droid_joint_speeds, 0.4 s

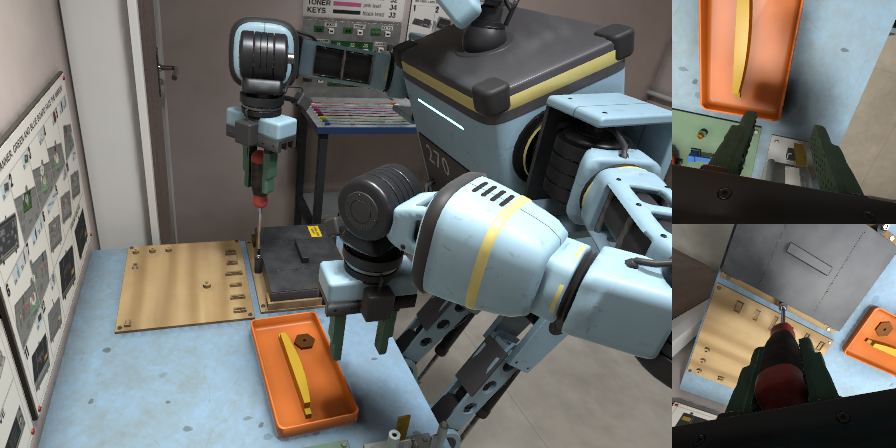R joints 119 15 -82 94 -86 98 -140, 470 -13 1041, 2 2 -100, -63 77 0, 29. L joints 111 70 -87 126 -90 91 -36, 393 317 959, 0 0 -100, -100 2 0, 51. Torso joints 432. Base. Camera 599 758 1399, -30 -82 -48, -95 29 9

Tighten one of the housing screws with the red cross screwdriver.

[0.01, -0.01, -0.02, -0.01, 0.00, 0.01, 0.53, 1.00, 0.00, 0.00, 0.00, 0.00, 0.00, 0.00, 0.00, 0.54, 0.000, 0.000, 0.000, 0.000]
